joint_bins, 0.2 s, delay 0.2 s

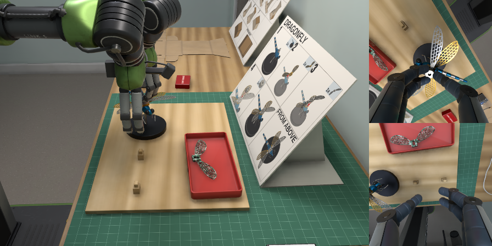R joints 10 5 87 40 -98 83, 490 -227 159, 0 0 -100, -1 -100 0, 32, tips 0 -25 145, 12 24 147, -12 24 147. L joints -33 35 35 -7 -109 -11, 494 -37 117, 0 -1 -100, -72 70 0, 4, tips 0 13 143, 12 -11 146, -12 -6 145. Torso joints 841. Base. Camera 569 -835 544, 3 84 -54, 100 -4 0

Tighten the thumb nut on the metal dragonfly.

128 128 128 128 128 128 66 128 128 128 128 128 128 128 128 128 125 122 139 113 131 104 0 128 128 128 128 128 128 128 128 128 128 128 128 128
